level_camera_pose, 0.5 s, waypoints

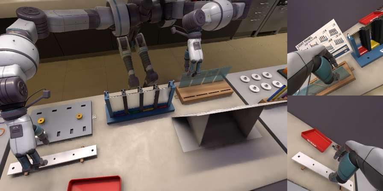R -368 568 181, 1 100 -3, 23 -3 -97, 59, tips 22 19 153, 30 98 155, 5 98 154. L 258 529 603, 1 100 -4, -23 4 97, 23, tips 21 -36 153, 30 -79 155, 6 -79 154. Camera 669, 2 78 63, 100 -2 0
R408642295501600497523497403059t500500500i500500500m500500500 L564632401501600496477504597023t500500500i500500500m500500500

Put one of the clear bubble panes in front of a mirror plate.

L564634401501600496476504597023
